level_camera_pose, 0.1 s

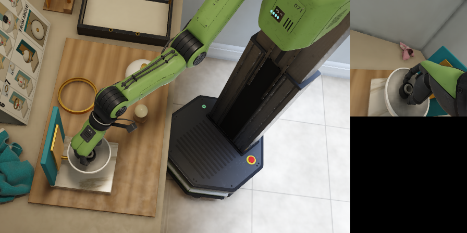R -77 1218 408, 0 100 0, -69 0 -72, 14, tips 0 26 124, 29 65 125, 6 45 69, -10 42 62. Base. Camera 1357, 14 90 41, 99 -15 0
R481804352500600500431500428014t500500500i500500500m500500500r500500500 B500500500

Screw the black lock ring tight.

R481804352500600500431500428003t513506499i491494498m500500499
